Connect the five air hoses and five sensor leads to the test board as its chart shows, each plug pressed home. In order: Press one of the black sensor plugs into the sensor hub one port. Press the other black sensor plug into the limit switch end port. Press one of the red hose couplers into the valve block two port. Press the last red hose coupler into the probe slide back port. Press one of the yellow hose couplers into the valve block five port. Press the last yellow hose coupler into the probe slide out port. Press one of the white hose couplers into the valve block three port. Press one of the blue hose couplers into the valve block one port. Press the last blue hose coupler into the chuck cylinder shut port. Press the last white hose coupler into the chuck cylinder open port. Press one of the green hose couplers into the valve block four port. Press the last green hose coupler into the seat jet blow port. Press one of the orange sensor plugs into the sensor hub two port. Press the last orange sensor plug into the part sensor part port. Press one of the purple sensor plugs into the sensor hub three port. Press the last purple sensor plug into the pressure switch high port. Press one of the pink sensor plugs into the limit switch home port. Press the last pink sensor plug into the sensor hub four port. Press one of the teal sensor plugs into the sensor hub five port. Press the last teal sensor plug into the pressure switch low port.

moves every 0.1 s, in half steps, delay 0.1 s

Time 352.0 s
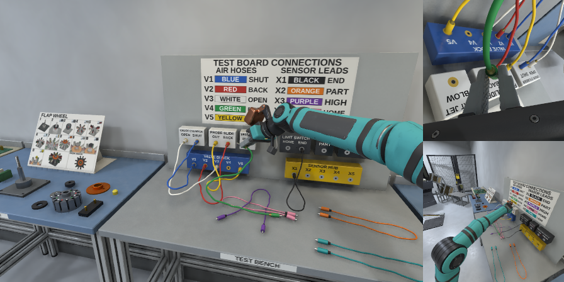C519 R530590490443562555420473447014

R502566516486534522500
R498556515490536520500
R492542516494538520500
R487534514496538518500
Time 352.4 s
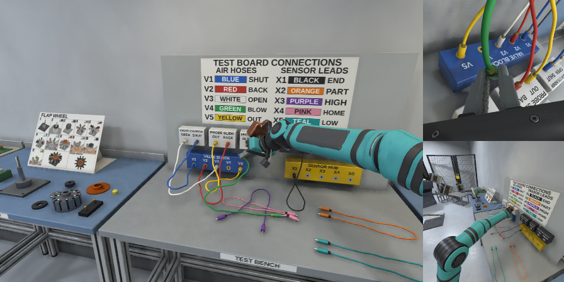C519 R530605493448559561415457469014

R484530513495538518500
R482530511496538518500
R480528507496538515500
R479528504497538514500
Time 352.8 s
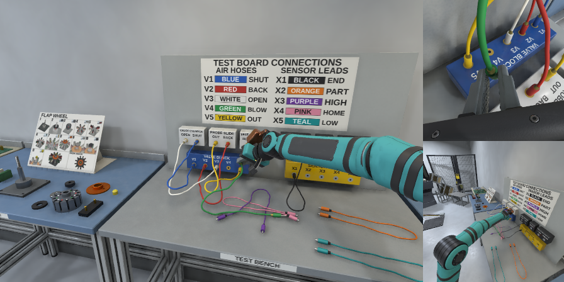C519 R527610496456556570416448488014

R478524501500534512500
R478522498501532510500
R476520498502530510500
R470526503502528510500
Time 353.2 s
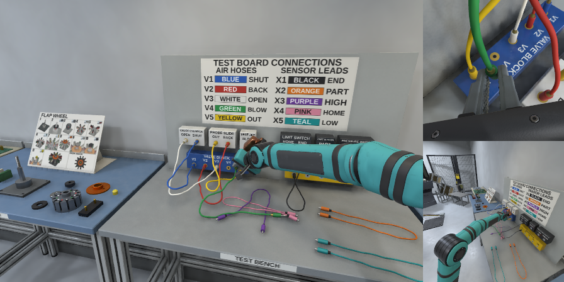C519 R523616497469554578420441509014

R459538509503526510500
R455544515503522508500
R460540518501514504500
R477524519500508502500
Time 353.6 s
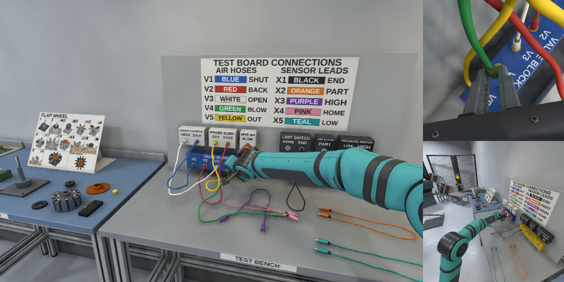C519 R516622498477552583425437519014

R492512520
R502502518
R506498517
R505496515
